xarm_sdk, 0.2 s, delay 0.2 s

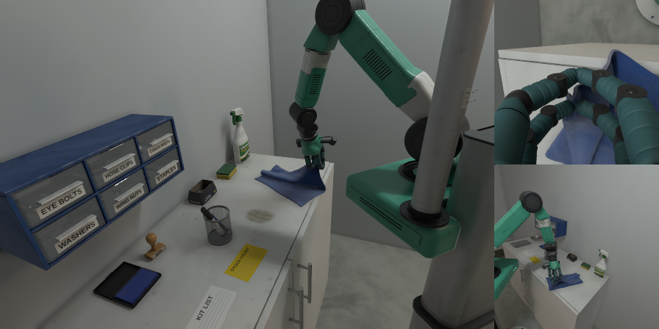R 437 88 103, 18 -36 -91, -69 62 -38, 0, tips 18 -4 146, 18 5 147, -18 6 145, -18 -10 145. Camera -397 626 598, 86 -26 -44, -33 -94 -9
arm.set_servo_cartesian([436.9, 88.0, 102.8, -157.4, -8.0, -135.4])
arm.set_gripper_position(0)
arm.move_thumb(18.1, -3.8, 146.4)
arm.move_index(18.4, 5.1, 147.5)
arm.move_middle(-18.4, 5.5, 145.2)
arm.move_ring(-18.4, -9.8, 144.9)

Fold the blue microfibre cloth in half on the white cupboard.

arm.set_servo_cartesian([390.6, 143.3, 103.7, -142.6, -6.5, -148.9])
arm.move_thumb(18.2, 25.7, 126.3)
arm.move_index(18.4, -37.5, 113.9)
arm.move_middle(-18.4, -32.2, 117.3)
arm.move_ring(-18.4, 27.1, 119.9)
